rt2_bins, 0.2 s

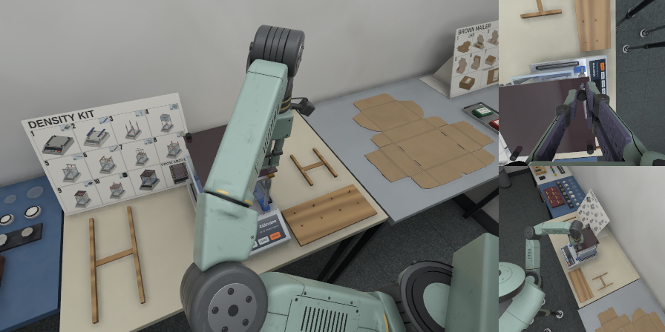R 602 -125 1106, 0 0 -100, -75 66 0, 13. Base. Camera 425 235 1542, 34 -55 -76, -84 -54 1

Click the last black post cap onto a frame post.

0 127 126 127 128 128 128 254 128 128 128
